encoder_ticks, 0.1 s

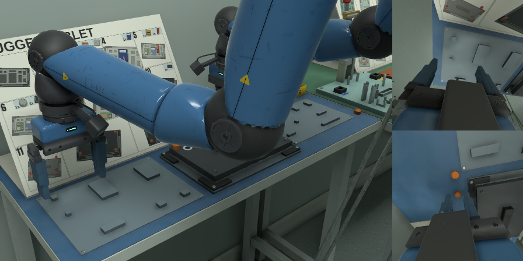R joints -14 20 72 0 -91 104, 543 -102 35, 1 0 -100, -100 0 -1, 29. L joints 19 7 95 0 -102 -20, 457 349 67, 0 0 -100, -1 -100 0, 94. Torso joints 751. Base. Camera -173 591 487, 69 -57 -45, -64 -77 0
1890,2273,2866,2046,1008,3231,29,2269,2128,3131,2046,885,1823,94,751,0,0,2048

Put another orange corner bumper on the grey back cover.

1888,2275,2852,2046,1020,3233,29,2269,2128,3130,2046,885,1824,94,751,0,0,2048
